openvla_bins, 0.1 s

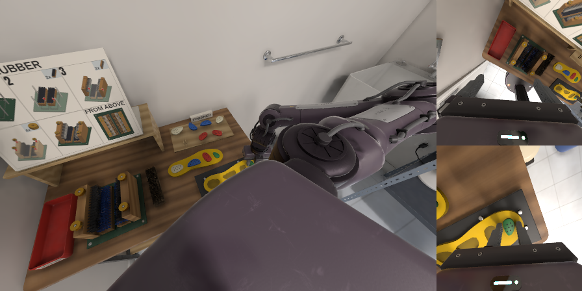R 162 84 690, 0 58 82, 100 -3 3, 30. L -507 81 220, 0 58 81, 66 -61 44, 110. Base. Head -49 54. Camera 1447, 0 -58 -82

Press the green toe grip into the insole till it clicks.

128 128 125 128 128 128 70 128 128 128 128 128 128 255 128 128 128 128 128
